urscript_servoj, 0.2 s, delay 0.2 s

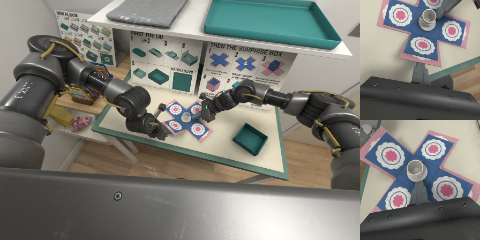R joints 65 30 -89 92 -45 1 53, 508 -51 25, 1 65 -76, 100 0 1, 0. L joints 87 21 -117 132 -56 -44 -32, 400 87 62, 33 -30 -90, -67 -74 0, 0. Torso joints 753. Base. Head 3 59. Camera 114 4 634, 52 3 -85, 6 -100 0
servoj([1.1424, 0.5288, -1.5569, 1.6074, -0.7792, 0.0241, 0.9298]) # right
rq_move(255) # right
servoj([1.5105, 0.3612, -2.0429, 2.2971, -0.9689, -0.7709, -0.5579]) # left
rq_move(255) # left
set_torso([0.753])
set_base([0.000, 0.000, 0.0000])
set_head([0.0600, 1.0244])

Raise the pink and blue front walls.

servoj([1.1276, 0.5096, -1.5679, 1.5742, -0.7711, 0.0245, 0.9155]) # right
servoj([1.4269, 0.4331, -1.9477, 2.2280, -0.7367, -0.9068, -0.8858]) # left
rq_move(254) # left
set_torso([0.754])
set_base([0.000, 0.000, 0.0002])
set_head([0.0581, 1.0241])
